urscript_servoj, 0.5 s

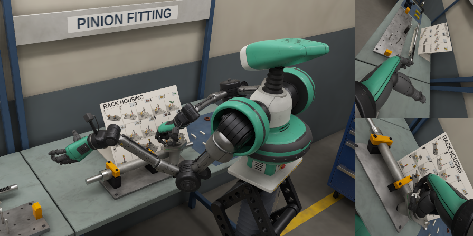R joints 71 5 -88 103 33 -97 77, 381 120 145, 2 -16 -99, 97 24 -2, 3, tips 17 33 107, 18 58 108, 7 44 66, -10 41 60, -21 41 54. L joints 26 3 36 104 -1 -67 89, 565 510 248, 94 -16 -30, -2 -90 44, 96, tips 15 12 123, 21 -106 124, 4 -106 125, -13 -107 122, -28 -104 102. Torso joints 364. Base. Camera -492 1260 1091, 51 -71 -49, -78 -62 8
servoj([1.2418, 0.0887, -1.5397, 1.8048, 0.5834, -1.6927, 1.3372]) # right
rq_move(247) # right
set_thumb([0.017, 0.033, 0.107]) # right
set_index([0.018, 0.058, 0.108]) # right
set_middle([0.007, 0.044, 0.066]) # right
set_ring([-0.010, 0.041, 0.060]) # right
set_little([-0.021, 0.041, 0.054]) # right
servoj([0.4555, 0.0556, 0.6231, 1.8198, -0.0183, -1.1676, 1.5532]) # left
rq_move(0) # left
set_thumb([0.015, 0.012, 0.123]) # left
set_index([0.021, -0.106, 0.124]) # left
set_middle([0.004, -0.106, 0.125]) # left
set_ring([-0.013, -0.107, 0.122]) # left
set_little([-0.028, -0.104, 0.102]) # left
set_torso([0.364])
set_base([0.000, 0.000, 0.0000])

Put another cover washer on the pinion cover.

rq_move(234) # right
set_thumb([0.018, 0.029, 0.107]) # right
set_index([0.018, 0.063, 0.108]) # right
set_middle([0.007, 0.044, 0.068]) # right
set_little([-0.021, 0.041, 0.055]) # right
set_base([0.000, 0.000, 0.0002])
